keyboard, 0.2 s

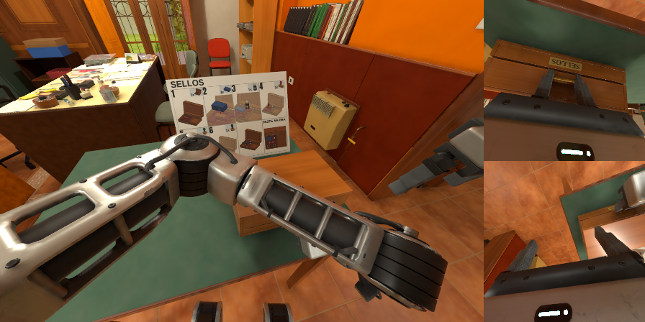R 335 227 185, -4 98 20, -99 0 -16, 110. L 140 363 186, -16 75 64, -97 0 -24, 40. Base. Camera 428, 0 68 73, 100 0 0

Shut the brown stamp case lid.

L> f1 x2
